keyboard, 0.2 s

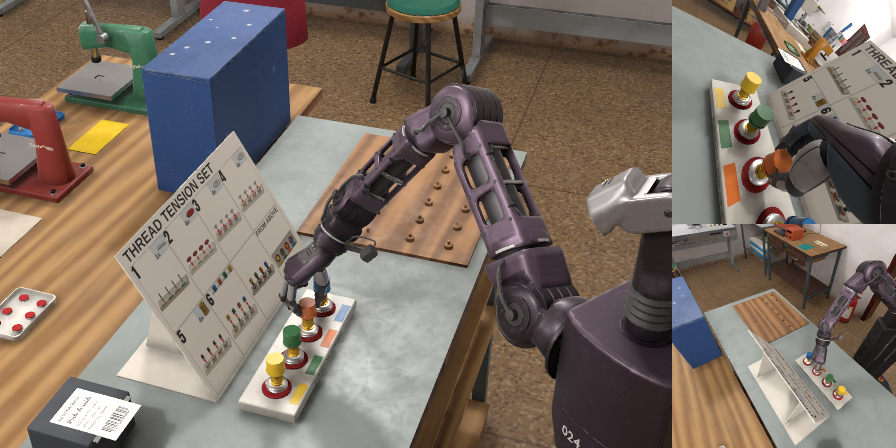R -67 1042 1273, 0 100 0, -93 0 -36, 21, tips 10 21 104, 20 56 105, 4 54 104, -8 34 51, -18 33 45. Base. Camera 1127, -1 57 82, 100 2 0

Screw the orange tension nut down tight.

> e24 x15 thumb 0 -3 1 index 0 1 0 middle 1 2 0 ring 0 0 -1 little 0 0 -1
